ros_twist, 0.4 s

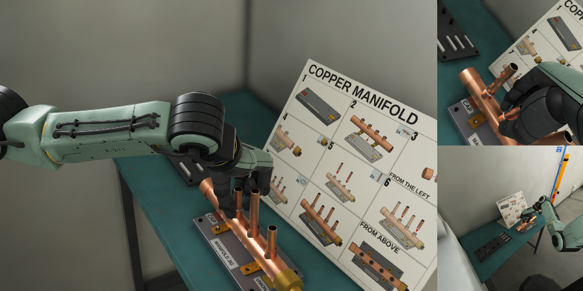R 362 -417 91, 0 0 -100, 100 -3 0, 15, tips 19 40 149, 31 73 150, 8 75 150, -13 50 73. Base. Camera -189 -780 641, 68 49 -54, 59 -81 0

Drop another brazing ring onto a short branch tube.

twist: {linear: {x: 0.000, y: 0.000, z: 0.000}, angular: {x: 0.00, y: 0.00, z: -0.01}}
gripper: {position: 0.013}
thumb: {thumb_x: 0.001, thumb_y: -0.010, thumb_z: 0.002}
index: {index_x: 0.001, index_y: 0.005, index_z: 0.000}
middle: {middle_x: 0.000, middle_y: 0.004, middle_z: 0.001}
ring: {ring_x: 0.000, ring_y: 0.000, ring_z: 0.000}
cmd_vel: {linear: {x: 0.000, y: 0.000}, angular: {z: 0.000}}
